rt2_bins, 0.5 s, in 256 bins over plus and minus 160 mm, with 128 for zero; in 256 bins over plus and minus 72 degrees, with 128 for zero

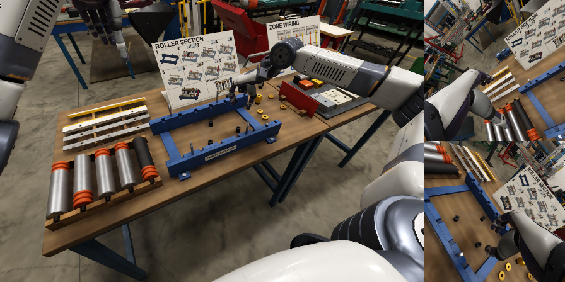R 568 -385 162, 0 0 -100, 89 45 0, 41, tips 15 19 124, 23 75 125, 6 75 126, -10 40 66, -21 39 60. L 623 -51 391, 0 0 -100, -100 0 0, 96, tips 15 12 123, 21 -106 124, 4 -106 125, -13 -107 122, -28 -104 102. Base. Camera 121 -36 547, 61 -31 -72, -45 -89 0

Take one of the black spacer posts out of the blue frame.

0 139 125 85 128 128 160 147 128 128 128 128 127 128 128 128 128 128 128 128 128 128 128 128 128 128 128 128 128 0 128 128 128 128 128 128 128 128 128 128 128 128 128 128 128 128 128 128
